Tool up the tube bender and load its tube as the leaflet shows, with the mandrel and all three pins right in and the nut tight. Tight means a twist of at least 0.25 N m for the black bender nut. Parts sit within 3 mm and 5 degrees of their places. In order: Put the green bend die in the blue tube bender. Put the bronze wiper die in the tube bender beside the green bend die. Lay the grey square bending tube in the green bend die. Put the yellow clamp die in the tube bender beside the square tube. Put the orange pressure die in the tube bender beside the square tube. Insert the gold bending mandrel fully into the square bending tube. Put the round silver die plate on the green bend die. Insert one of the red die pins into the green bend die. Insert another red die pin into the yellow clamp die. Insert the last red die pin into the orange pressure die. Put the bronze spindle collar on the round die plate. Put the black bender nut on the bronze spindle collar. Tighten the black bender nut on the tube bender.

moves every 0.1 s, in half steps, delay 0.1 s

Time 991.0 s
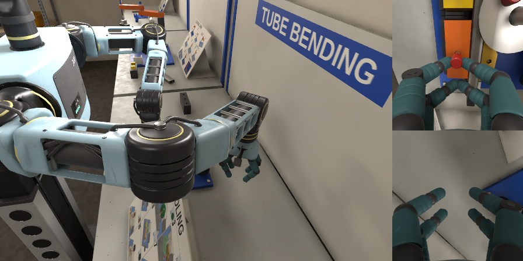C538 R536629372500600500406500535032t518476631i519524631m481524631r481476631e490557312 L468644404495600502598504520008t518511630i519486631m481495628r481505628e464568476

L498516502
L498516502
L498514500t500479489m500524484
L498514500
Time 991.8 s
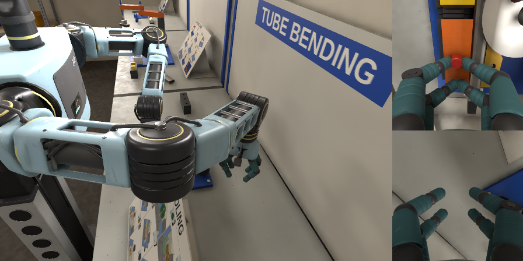C538 R536629372500600500406500535032t518476631i519524631m481524631r481476631e490557312 L468649404495600502598504520008t518511630i519486631m481495628r481505628e464570475

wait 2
Lt500484493i500526486m500518489r500482489
L498500502t500495498i500508497m500506497r500494497
L498492502t500501500i500499500m500499500r500501500
L500480502500498500500t500504500i500497500m500497500r500503500
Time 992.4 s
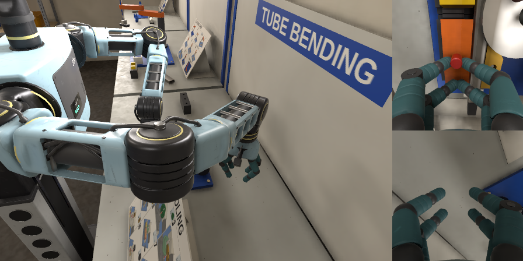C538 R536629372500600500406500535032t518476631i519524631m481524631r481476631e491557312 L468649404496600502598504520010t518511630i519485631m481494628r481506628e464571475

L515456508500494500500t500505500i500495500m500494500r500506500
L536440516500486498500t500513501i500488500m500486502r500515502e496460516
L574446531500472498500t500511501m500485503r500515503
L611468545500458498500t501505500i500495499m500490502r500510502
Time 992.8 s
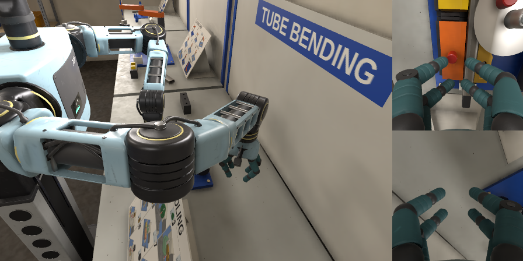C538 R536629372500600500406500534032t518476631i519524631m481524631r481476631e490557312 L471643405496600502597504524028t518521631i519477631m481485629r481515629e463568476

L637486559500448498500t501506500i500496499m500489501r500510501
L647494569503444496500i500497500r500508501
L644498580503440496500i500498500
L636498593503438494500t500505500i500496500m500494500r500507500
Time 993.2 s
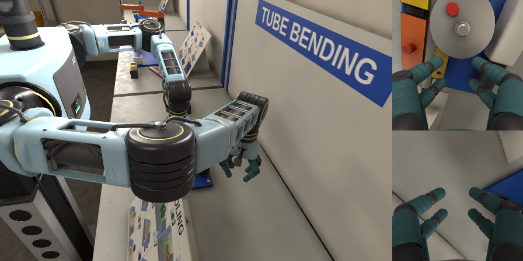C538 R536629372500600500406500534032t518476631i519524631m481524631r481476631e490557312 L491640414496600501587503549040t519528631i519472631m481473631r481527631e462565480

L621500609501438494500m500495500r500505500
L609500625501438494500t500505500i500494500m500494500r500506500
L592500639501438494500t500504500m500495500r500505500
L579500649501440494500
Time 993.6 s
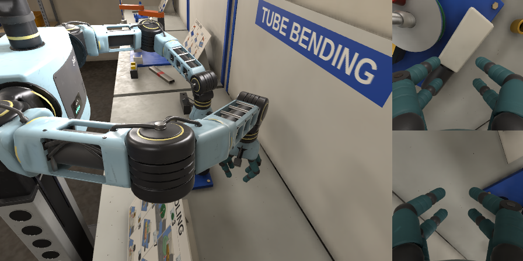C538 R536629372500600500406500534032t518476631i519524631m481524631r481476631e490557312 L509640427497600501570502572048t519533631i519468631m481468631r481532631e460566482

L566508651501442494500r500502500
L557520646501446496500
L543544618501456496500
L530566585502468498500
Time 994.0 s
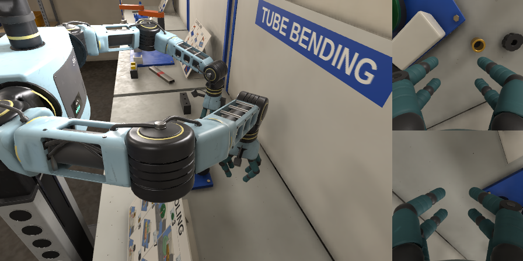C538 R536629372500600500406500534032t518476631i519524631m481524631r481476631e490557312 L522642452499600499541501591054t519535631i519465631m481465631r481535631e457567487

L515568549502482498500
L505556523
L499534508
hold
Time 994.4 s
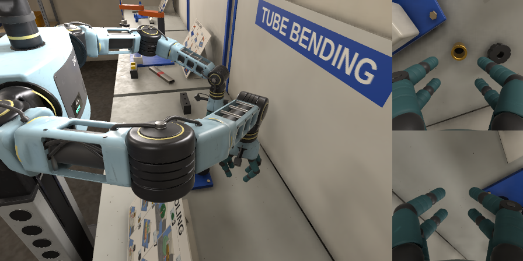C538 R536629372500600500406500535032t518476631i519524631m481524631r481476631e490557312 L525652461499600500531501595054t519535631i519465631m481465631r481535631e457572487

hold
hold
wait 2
L498508500
L500520500
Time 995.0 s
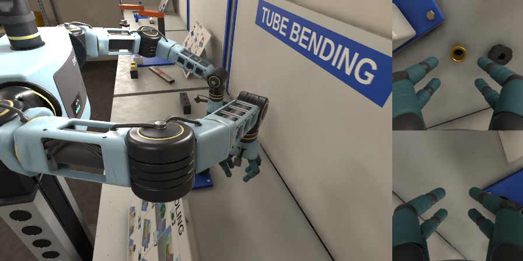C538 R536629372500600500406500535032t518476631i519524631m481524631r481476631e490557312 L525653461500600500531500595054t519535631i519465631m481465631r481535631e457573486

L500538500
L502550500500500498500
L500546500
L500536500t500494500i500506500m500506500r500494500
